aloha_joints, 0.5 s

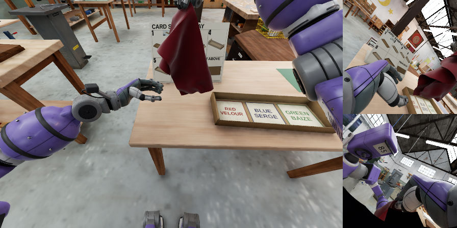R joints 115 20 -46 60 144 -98 -57, 477 -12 1238, -35 56 -75, -40 63 66, 0, tips 15 37 125, 21 51 126, 8 50 126, -13 47 122. L joints 52 58 -38 122 80 -17 63, 484 63 1003, 0 -98 -20, -100 0 0, 43, tips 15 -17 124, 21 -75 125, 4 -75 126, -12 -77 122. Torso joints 403. Base. Camera 171 4 1276, 62 3 -78, 4 -100 0
[0.901, 1.011, -0.657, 2.124, 1.394, -0.295, 1.091, 0.45, 0.015, -0.017, 0.124, 0.021, -0.075, 0.125, 0.004, -0.075, 0.126, -0.012, -0.077, 0.122, 2.005, 0.351, -0.808, 1.039, 2.509, -1.715, -1.001, 0.00, 0.015, 0.037, 0.125, 0.021, 0.051, 0.126, 0.008, 0.050, 0.126, -0.013, 0.047, 0.122, 0.403, 0.000, 0.000, 0.000]

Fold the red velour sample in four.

[0.891, 0.798, -0.636, 2.115, 1.072, -0.413, 1.301, 0.28, 0.015, -0.025, 0.124, 0.021, -0.068, 0.126, 0.004, -0.069, 0.125, -0.012, -0.068, 0.122, 2.005, 0.351, -0.808, 1.039, 2.510, -1.715, -1.001, 0.00, 0.019, 0.071, 0.108, 0.019, 0.031, 0.116, 0.005, 0.038, 0.119, -0.013, 0.047, 0.122, 0.403, 0.000, 0.000, 0.000]
